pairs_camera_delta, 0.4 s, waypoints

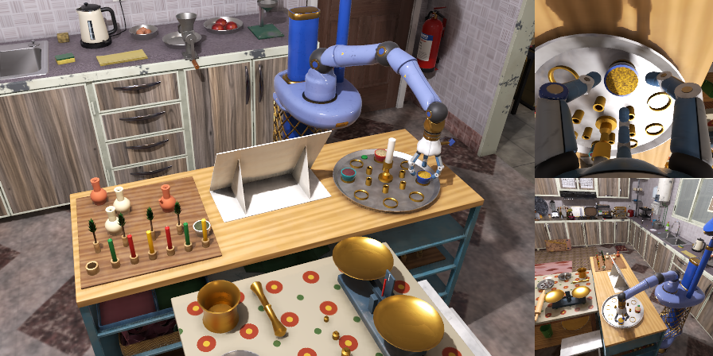R 599 -28 1928, 0 81 58, -28 56 -78, 70, tips 0 -45 146, 37 21 147, -36 21 147. Base. Camera 1176, 0 -81 -59

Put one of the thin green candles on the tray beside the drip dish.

position x=-89 y=-53 z=-103 rotation rx=-6.6 ry=+2.7 rz=+1.4 grip=+2 thumb thumb_x=+0 thumb_y=+1 thumb_z=+0 index index_x=+1 index_y=+0 index_z=+0 middle middle_x=-2 middle_y=+1 middle_z=+0 | base forward=+0 left=+0 turn_left=+0.0
